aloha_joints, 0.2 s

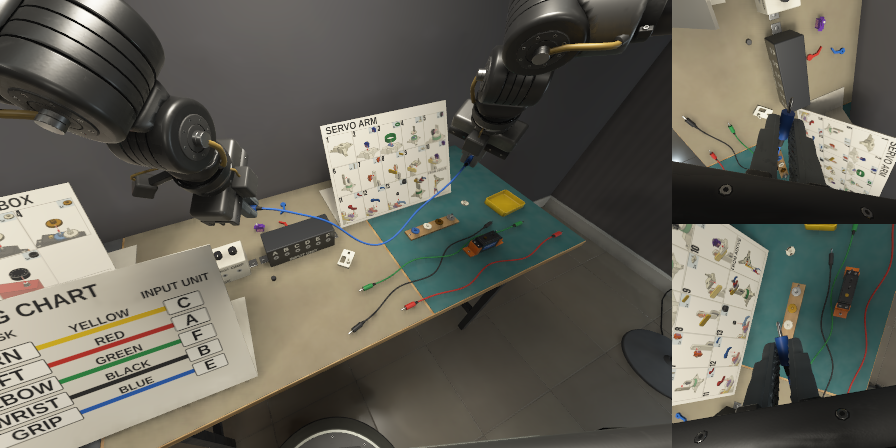R joints 129 33 -125 107 -73 2 24, 589 -323 303, 39 -21 -90, -69 -71 -13, 11. L joints 125 23 -102 131 -70 -1 102, 473 117 304, 42 -14 -90, 90 -9 43, 10. Torso joints 754. Base. Camera 128 -6 628, 67 -5 -74, -7 -100 0
[2.185, 0.407, -1.786, 2.292, -1.222, -0.009, 1.782, 0.10, 2.255, 0.570, -2.176, 1.861, -1.272, 0.034, 0.415, 0.10, 0.754, 0.000, 0.000, 0.000]

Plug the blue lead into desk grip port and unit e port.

[2.264, 0.495, -1.834, 2.321, -1.218, 0.020, 1.547, 0.00, 2.270, 0.517, -2.118, 1.870, -1.220, 0.061, 0.346, 0.00, 0.753, 0.000, 0.000, 0.000]
